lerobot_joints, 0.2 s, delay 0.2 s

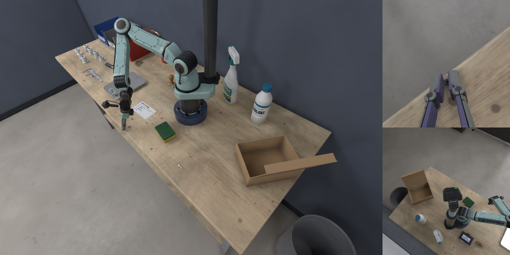R joints -58 -68 -119 132 46 -24 161, 89 -332 18, 15 -37 -92, -93 -36 0, 7. Camera 666 73 701, -63 -8 -77, -3 100 -8
{"j1.pos": -58.1, "j2.pos": -68.1, "j3.pos": -119.5, "j4.pos": 132.5, "j5.pos": 46.5, "j6.pos": -24.3, "j7.pos": 161.1, "grip.pos": 8}

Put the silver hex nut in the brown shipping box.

{"j1.pos": -54.9, "j2.pos": -61.7, "j3.pos": -113.7, "j4.pos": 135.9, "j5.pos": 45.9, "j6.pos": -17.6, "j7.pos": 160.4, "grip.pos": 0}
